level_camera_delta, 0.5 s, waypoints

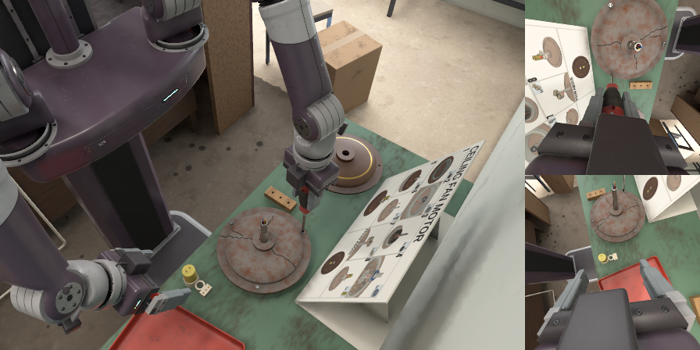R -174 658 275, 39 82 42, 73 0 -68, 94. L 86 665 446, 0 100 0, -64 0 77, 33. Base. Camera 865, 0 80 60, 100 0 0

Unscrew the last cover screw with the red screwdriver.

R500500500 L505502498499412500490 B500500500
